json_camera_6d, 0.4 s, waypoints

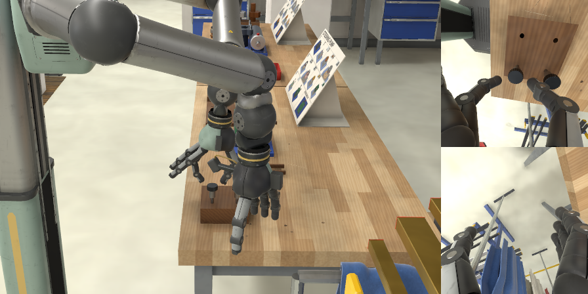R 61 157 1156, 0 90 43, 44 -39 81, 122, tips 0 -71 144, 23 69 147, 0 69 147, -23 69 147. L -20 78 1502, -11 91 41, 99 9 9, 39, tips 0 29 144, 23 -102 129, 0 -28 146, -23 -102 130. Base. Camera 806, 1 -91 -41
{"right": {"position": [0.061, 0.157, 1.156], "rotation": [-0.899, -0.191, 0.393, 0.437, -0.390, 0.811], "gripper": 0.122, "thumb": [0.000, -0.071, 0.144], "index": [0.023, 0.069, 0.147], "middle": [0.000, 0.069, 0.147], "ring": [-0.023, 0.069, 0.147]}, "left": {"position": [-0.020, 0.078, 1.502], "rotation": [-0.044, -0.416, 0.909, 0.992, 0.086, 0.088], "gripper": 0.039, "thumb": [0.000, 0.029, 0.144], "index": [0.023, -0.102, 0.129], "middle": [0.000, -0.028, 0.146], "ring": [-0.023, -0.102, 0.130]}, "base": [0.000, 0.000, 0.000]}

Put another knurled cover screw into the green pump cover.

{"right": {"position": [0.062, 0.156, 1.157], "rotation": [-0.894, -0.194, 0.403, 0.448, -0.378, 0.810], "gripper": 0.122, "thumb": [0.000, -0.070, 0.145], "index": [0.023, 0.069, 0.147], "middle": [0.000, 0.069, 0.147], "ring": [-0.023, 0.069, 0.147]}, "left": {"position": [-0.020, 0.099, 1.509], "rotation": [-0.043, -0.411, 0.911, 0.992, 0.087, 0.086], "gripper": 0.039, "thumb": [0.000, 0.029, 0.144], "index": [0.023, -0.101, 0.130], "middle": [0.000, -0.028, 0.146], "ring": [-0.023, -0.102, 0.129]}, "base": [0.000, 0.000, -0.001]}
